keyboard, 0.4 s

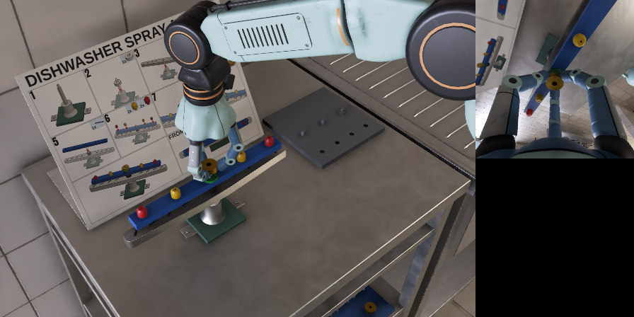R -60 637 640, 0 100 0, 62 0 -79, 23, tips 0 -19 146, 16 10 145, -18 10 146. Camera 775, -1 70 72, 100 2 0

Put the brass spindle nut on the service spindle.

> f3 w1 x15
